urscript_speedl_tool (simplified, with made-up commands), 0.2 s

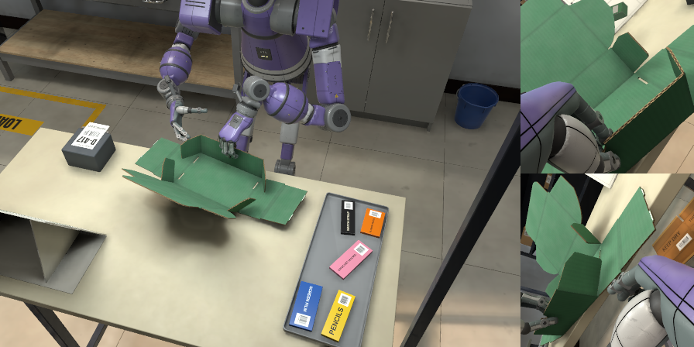R -243 1091 1227, 87 -6 -49, -45 31 -84, 96, tips 15 -13 123, 21 105 124, 4 106 125, -13 107 121. L -115 1059 1057, -5 100 -7, 64 8 76, 0, tips 15 -40 123, 22 -53 125, 4 -52 125, -12 -48 121. Base. Camera 1916, -1 74 67, 100 2 0

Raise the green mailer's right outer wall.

right: speedl(in_tool([-0.083, 0.037, 0.005, -0.03, 0.06, -0.03]), a=5)
right: rq_move(0)
right: set_thumb([0.000, 0.000, 0.000])
right: set_index([0.000, 0.000, 0.000])
right: set_middle([0.000, 0.000, 0.000])
right: set_ring([0.000, 0.000, 0.000])
left: speedl(in_tool([0.000, 0.000, 0.000, 0.00, 0.00, 0.00]), a=5)
left: rq_move(255)
left: set_thumb([0.000, 0.000, 0.000])
left: set_index([0.000, 0.000, 0.000])
left: set_middle([0.000, 0.000, 0.000])
left: set_ring([0.000, 0.000, 0.000])
set_base([0.000, 0.000, 0.00])
